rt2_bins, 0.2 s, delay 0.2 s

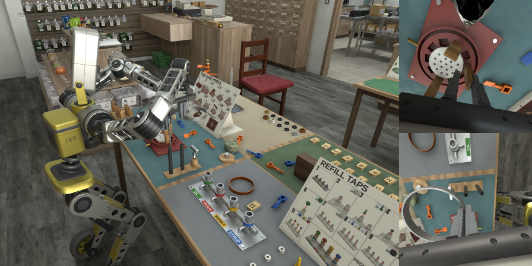R 318 -377 299, 0 0 -100, -100 4 0, 3. L 444 -78 86, 1 -7 -100, 99 14 0, 23. Base. Camera -343 -1265 817, 57 67 -48, 76 -65 0

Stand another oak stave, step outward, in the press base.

0 128 128 128 128 128 128 254 125 130 153 128 128 127 202 128 128 128
